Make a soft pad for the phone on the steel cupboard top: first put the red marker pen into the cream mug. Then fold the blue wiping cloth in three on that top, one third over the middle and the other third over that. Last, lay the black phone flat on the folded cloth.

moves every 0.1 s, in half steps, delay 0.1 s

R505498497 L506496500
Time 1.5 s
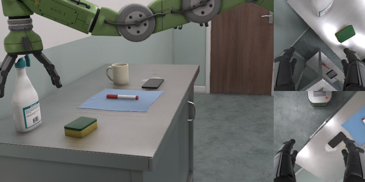C516 R561533627500600500412500452126t518426647i518574647m482574647r482426647e614498578 L427555461500600500587500548126t518574647i518426647m482426647r482574647e501516470

R504502499 L506500500
R504514499e496516501 L506512500e499514502
R505528497e498530501 L506528500e499530502
R503540497e498542501 L504540499e500540500
R502548499e496550501 L504546499e500544500
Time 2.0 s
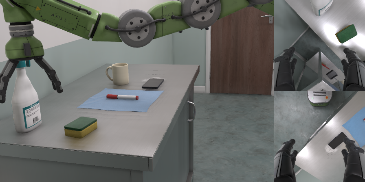C516 R562538627500600500412500452126t518426647i518574647m482574647r482426647e614502578 L427560461500600500587500549126t518574647i518426647m482426647r482574647e501520470

R502552499e498554501 L504550499e502546501
R504544499e498546501 L504544499e500542500
R505542497e498544501 L506540500e500542500
R505542497e498544501 L507538498e500542500
R505542497e498544501 L507540498e500542500
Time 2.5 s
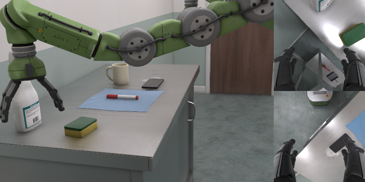C516 R561551627500600500412500452126t518426647i518574647m482574647r482426647e614515578 L427573461500600500587500549126t518574647i518426647m482426647r482574647e501532470

R504538499e498540501 L504536499e499538502
R502540499e498542501 L504538499e499540502
R502538499e498540501 L506536500e499540502
R505528497e498530501 L506528500e498534501
R505512497 L504512499
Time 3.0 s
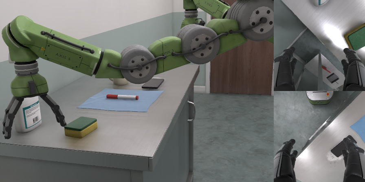C516 R561562627500600500412500452126t518426647i518574647m482574647r482426647e614526578 L427584461500600500587500549126t518574647i518426647m482426647r482574647e501544469

hold
hold
hold
L506498500
Rt500501500i500499500m500499500r500501500 Lt500499500i500501500m500501500r500499500
R504500499501498502500t500507500i500494500m500494500r500506500 L513496504498508499500t500493500i500507500m500507500r500493500
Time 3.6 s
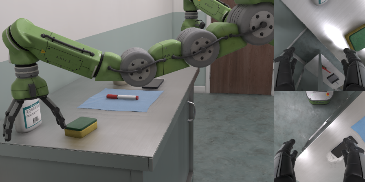C516 R561563627500600500412500452126t518426647i518574647m482574647r482426647e614528577 L427585461500600500587500549126t518574647i518426647m482426647r482574647e501546469

R506500500503494505500t500512500i500488500m500488500r500512500 L526494512498518499500t500488500i500512500m500512500r500488500
R508500500505490506500t500511500i500489500m500489500r500511500 L533492516498522499500t500489500i500511500m500511500r500489500
R508500500505490506500t500509499i500490499m500490499r500510499 L540490520496524499500t500491500i500511500m500511500r500489500
R508502500505490506500t500506500i500489500m500489500r500511500 L548488527496526499500t500494500i500511500m500511500r500489500
R510502501505488506500t500505500i500489500m500489500r500511500 L550486534496528499500t500495500i500511500m500511500r500489500
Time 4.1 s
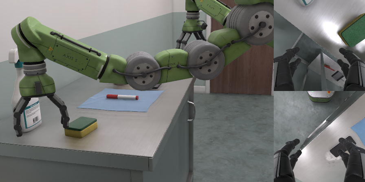C516 R562564627496600503416498447104t518440647i518560647m482560647r482440647e616531577 L433584464500600498594501535105t518560647i518440647m482440647r482560647e505549472

R510502501505488506500t500505500i500488500m500488500r500512500 L554486543497532497500t500495500i500511500m500511500r500489500
R508500500507488506500t500507500i500489500m500489500r500511500 L557484553497536497500t500493500i500511500m500511500r500489500
R508502500507486506500t500508500i500489500m500489500r500511500 L556484558494536498500t500492500i500511500m500511500r500489500
R510502501506484508500t500508500i500488500m500488500r500512500 L550484563494536498500t500492500i500512500m500512500r500488500
R510502501506486508500t500509500i500495500m500495500r500505500 L547486568497536497500t500492500i500512500m500512500r500488500
